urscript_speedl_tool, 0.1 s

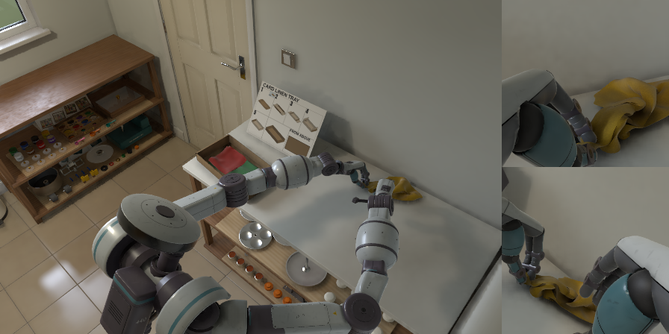R 486 1375 1158, 18 93 33, 44 -37 82, 50, tips 21 23 153, 30 93 155, 6 93 154. L 450 1467 1325, 44 87 -22, -68 16 -72, 0, tips 22 -49 153, 30 -69 154, 6 -68 154. Base. Camera 2293, -4 71 71, 100 6 0

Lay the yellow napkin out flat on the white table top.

speedl(in_tool([0.000, 0.000, 0.000, 0.00, 0.00, 0.00]), a=5) # right
rq_move(149) # right
set_thumb([0.000, 0.000, 0.000]) # right
set_index([0.000, 0.000, 0.000]) # right
set_middle([0.000, 0.000, 0.000]) # right
speedl(in_tool([0.000, 0.000, 0.000, 0.00, 0.00, 0.00]), a=5) # left
rq_move(255) # left
set_thumb([0.000, -0.015, -0.004]) # left
set_index([0.000, 0.000, 0.000]) # left
set_middle([0.000, 0.000, 0.000]) # left
set_base([0.000, 0.000, 0.00])
